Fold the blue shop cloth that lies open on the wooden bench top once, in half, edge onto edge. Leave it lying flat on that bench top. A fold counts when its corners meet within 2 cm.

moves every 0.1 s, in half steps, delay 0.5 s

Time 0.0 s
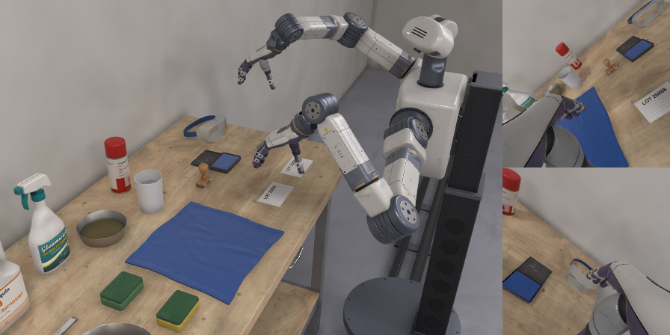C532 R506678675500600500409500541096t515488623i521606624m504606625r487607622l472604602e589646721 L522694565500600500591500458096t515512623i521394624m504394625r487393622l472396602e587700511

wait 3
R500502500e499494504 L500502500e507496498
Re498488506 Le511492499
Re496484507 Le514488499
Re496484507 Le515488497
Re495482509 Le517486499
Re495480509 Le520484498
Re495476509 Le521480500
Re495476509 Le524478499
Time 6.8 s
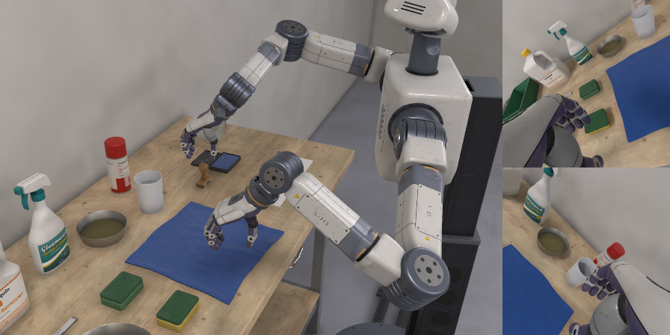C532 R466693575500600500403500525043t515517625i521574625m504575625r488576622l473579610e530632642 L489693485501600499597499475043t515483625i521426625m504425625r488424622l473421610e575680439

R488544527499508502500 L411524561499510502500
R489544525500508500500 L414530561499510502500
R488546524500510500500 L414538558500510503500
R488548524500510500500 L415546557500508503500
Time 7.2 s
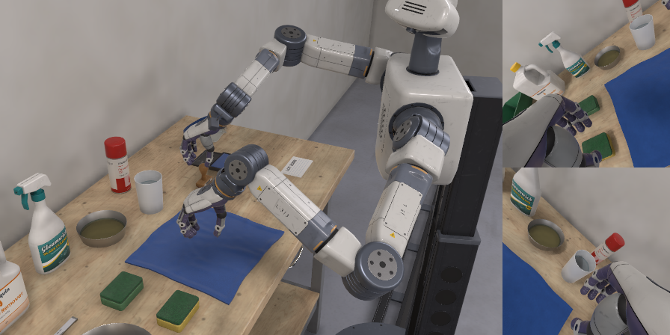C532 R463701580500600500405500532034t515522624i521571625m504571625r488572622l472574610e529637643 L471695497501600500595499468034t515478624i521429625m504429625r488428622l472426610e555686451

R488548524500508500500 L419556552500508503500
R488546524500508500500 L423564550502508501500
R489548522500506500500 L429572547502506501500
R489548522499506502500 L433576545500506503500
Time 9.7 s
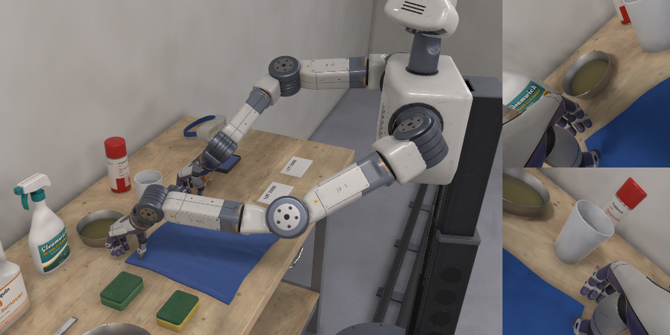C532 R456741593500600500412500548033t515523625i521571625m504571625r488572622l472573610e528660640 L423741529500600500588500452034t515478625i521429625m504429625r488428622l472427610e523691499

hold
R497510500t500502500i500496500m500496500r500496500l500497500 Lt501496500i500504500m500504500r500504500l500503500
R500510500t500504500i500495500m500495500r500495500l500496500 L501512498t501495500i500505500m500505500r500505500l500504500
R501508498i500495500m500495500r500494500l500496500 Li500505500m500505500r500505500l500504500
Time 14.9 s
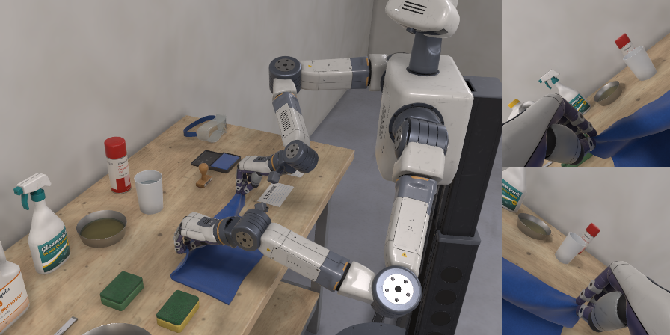C532 R499720567467593517418463545000t515540624i522552626m502547625r487547621l473549609e527661627 L468720506457587523577549458000t515460624i522447626m501450626r487453622l473451609e580703451

R522528492e505510478 L520528486
R512514495e503508490 L512514492
Re501502496
hold
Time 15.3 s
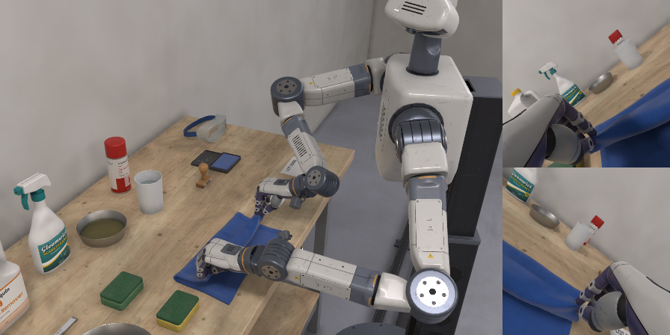C532 R510733562467592518419462544000t515540624i522552626m502547625r487547621l473549609e529668617 L478733499456587524576550458000t515460624i522447626m501450626r487453622l473451609e593700447

hold
hold
hold
R499500502 L499500502
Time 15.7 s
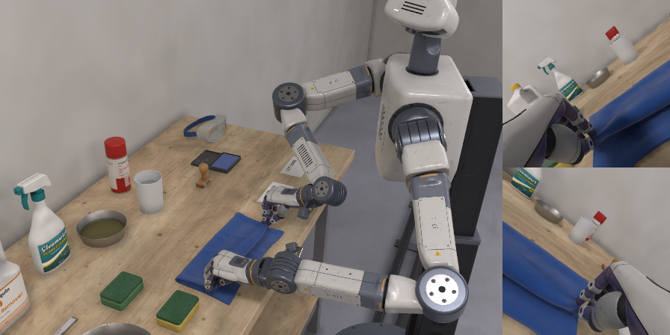C532 R514736560467593518419462544000t515540624i522552626m502547625r487547621l473549609e530670614 L481736497456587524576550458000t515460624i522447626m501450626r487453622l473451609e596698445

hold
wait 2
R504500498 L504500498
R508500496 L510500495
R510500495e501494490 L511500493
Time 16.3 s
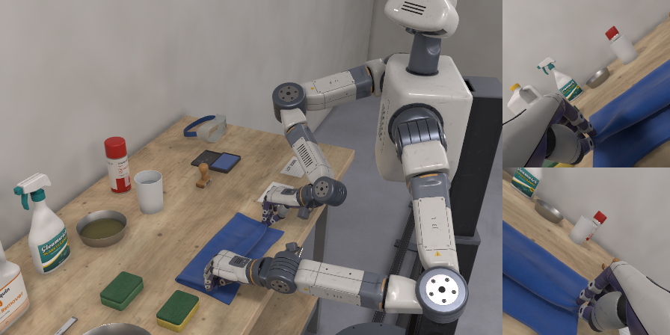C532 R514737561467593518419462544000t515540624i522552626m502547625r487547621l473549609e530670614 L481736498456587524576550458000t515460624i522447626m501450626r487453622l473451609e595698445

R507500495e501492490 L510500495
Re501494493
hold
hold
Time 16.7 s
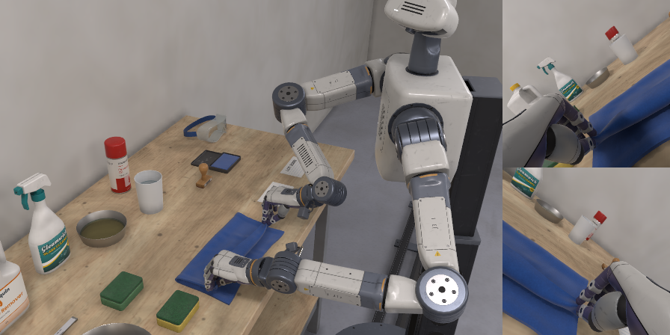C532 R514737560467593518419462544000t515540624i522552626m502547625r487547621l473549609e530670613 L482736497456587524576550458000t515460624i522447626m501450626r487453622l473451609e596697445

hold
R502498501t505536481i497476488r500500501 L501500498t505465481i496524488
R503498500t502521490i498489495m501501498r499506501l497509503 Lt503480491i498511496m502501498r499491502l497491503
R503498500t500491500i500515501m500522502r498527503l496526503 L503498497498500499500t501511501i499483502m502480502r499477502l496474503
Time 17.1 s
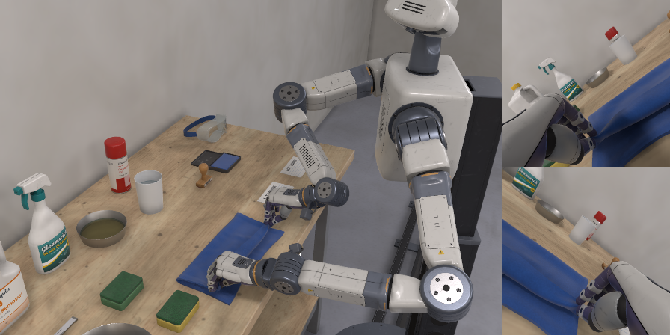C532 R515737560467593518419462544000t515540624i522552626m502547625r487547621l473549609e530669612 L483736497456587524576550458000t515460624i522447626m501450626r487453622l473451609e597696444

R506498500500500497500t500467501i500531500m500536502r499538501l499535500 L503496497498500496500t500532501i500469500m500466501r498462500l499465500
R510494501495500493500t500461501i500534499m502532501r501528499 L504492493496502492500t500537500i499466498m501467499r500472499
R515488504493500489500t500472500i500522498m502517499r502513498l502515498 L504488485493502486500t500526499i499478497m502481498r502486498l502485498
R518476513493500486500t500490499m501509498r501507498l502508498 L501478480490500481500t500510499m502492499r502493498l502492498
R520464517491500482500 L496464473488498477500t500502500m501498500r501495499
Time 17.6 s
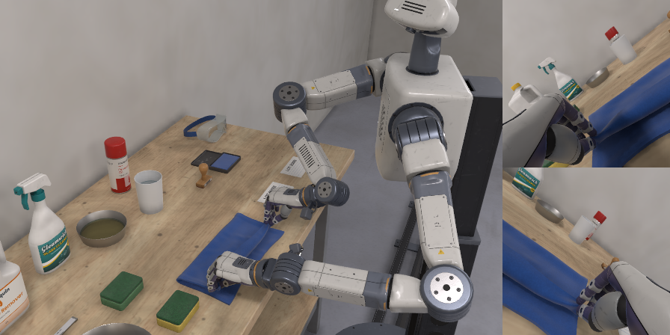C532 R515736560467593518419462544000t515541623i521556627m502553625r486556623l469559612e530669612 L483736496457587523576549458001t515460624i522445627m502444626r487443624l469441612e597696444

R519450521490500481500 L492446472485500474500
R516436524488500480500t500501500 L489434475485500471500
R512426523488500480500 L486426480485500471500
R506422524491500479500 L481422482485500474500
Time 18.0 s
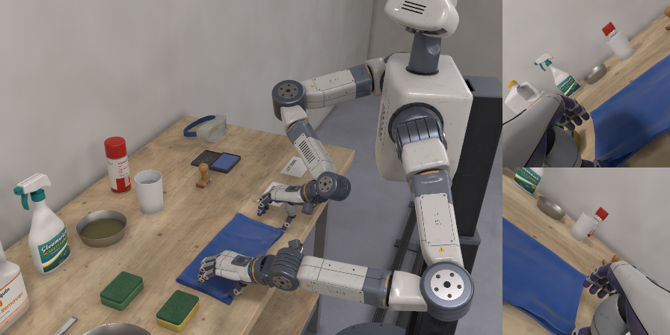C532 R519734561474595514416470546066t515505624i521588625m504585626r487585622l471588610e529667616 L484734493465592520580540456068t515495624i521412625m504413625r488416622l471412610e595692442

R503432518491500482500e498460543 L483430486487500478500
R501448514493500486500e498452533 L488444490491500482500
R499470507e499462517 L494470495
R500488503e500484503 L498490499
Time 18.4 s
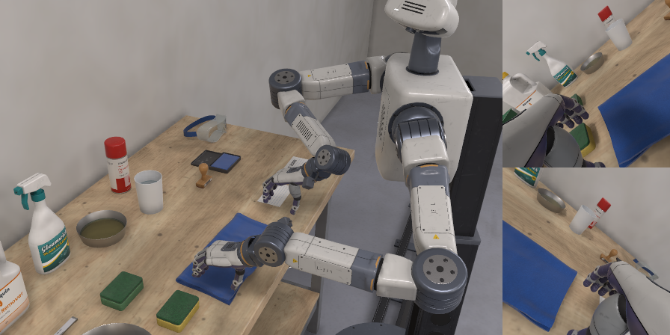C532 R523721565488599506413486547067t515505624i521588625m504588625r487588621l472590609e527661627 L483721488484598509586519453068t515495624i521412625m504412626r488412622l472410609e585678436

L501500498498500499500
hold
hold
hold
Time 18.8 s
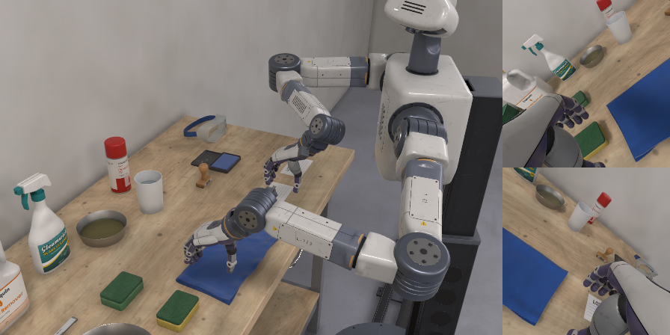C532 R523709568497600501412497548067t515506624i521588625m504588625r487588621l472590609e527652634 L480709485496600502588505452068t515495624i521412625m504412626r488412622l472410609e576673436

hold
hold
hold
hold
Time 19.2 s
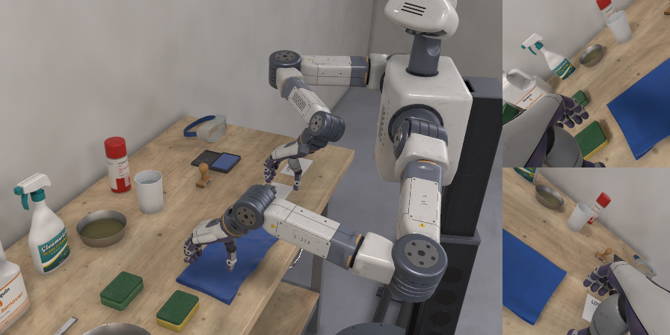C532 R524709568497600502412497548067t515506624i521588625m504588625r487588621l472590609e527652634 L481709485497600502588504452068t515495624i521412625m504412626r488412622l472410609e576673436

hold
hold
hold
hold
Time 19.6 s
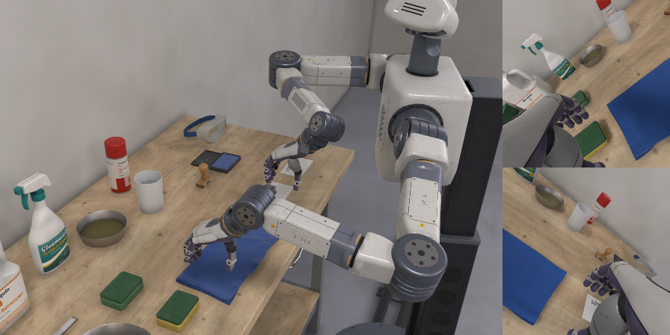C532 R524709568497600502412497548067t515506624i521588625m504588625r487588621l472590609e527652634 L481709485496600502588504452068t515495624i521412625m504412626r488412622l472410609e576673436

hold
hold
hold
hold
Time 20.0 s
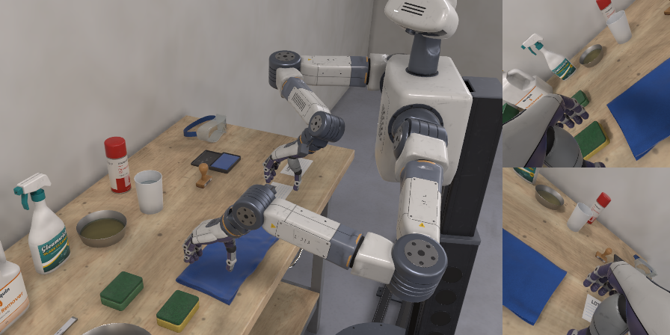C532 R524709568497600502412497548067t515506624i521588625m504588625r487588621l472590609e527652634 L481709485496600502588504452068t515495624i521412625m504412626r488412622l472410609e576673436

done
